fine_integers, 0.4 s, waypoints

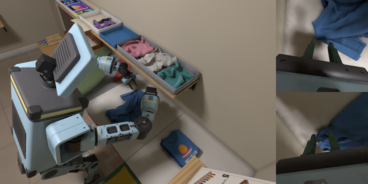R 663 -126 832, 27 31 -91, -95 -9 -31, 34. L 661 60 833, 27 -31 -91, -96 0 -28, 36. Base. Camera 63 -659 1831, 44 49 -75, 77 -64 3
66332,-12569,83185,-20513,17890,-36,3366,66073,5994,83346,21122,-22022,6581,3610,0,0,0

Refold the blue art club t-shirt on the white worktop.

57717,-17512,83815,-25832,14424,-1052,3966,56872,4225,83893,22077,-22019,3458,3611,-7,-13,0
